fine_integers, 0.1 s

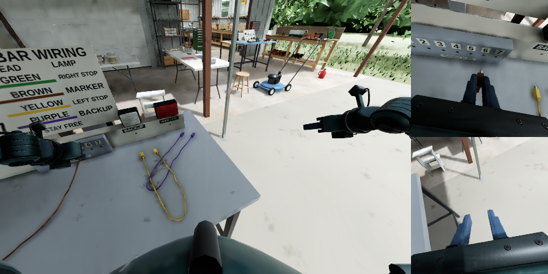R 527 -392 177, 74 10 -67, 14 -99 0, 34. L 464 464 90, 60 21 -77, 34 -94 1, 12. Base. Head 0 40. Camera 114 -1 472, 77 0 -64, 0 -100 0
52696,-39153,17665,-28117,-2009,-12587,3374,46380,46416,8975,-28111,-4942,-10212,1174,0,0,0,-9,6967

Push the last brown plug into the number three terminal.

52685,-39089,17719,-28131,-2011,-12584,3374,43423,51325,9310,-27604,-5947,-9987,0,10,13,-1,-2,6967
